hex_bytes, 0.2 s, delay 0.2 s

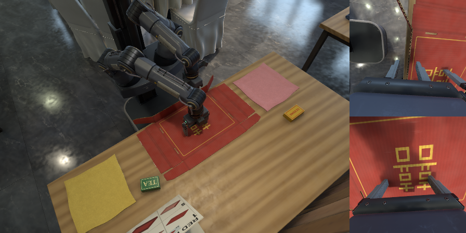R 31 912 533, 0 100 0, 83 0 56, 110. L 30 878 723, 6 99 -9, 54 -11 -83, 44. Base. Camera 1706, -7 83 55, 100 8 0

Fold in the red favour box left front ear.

8008008008008008000008347FA77386380780198C800800800
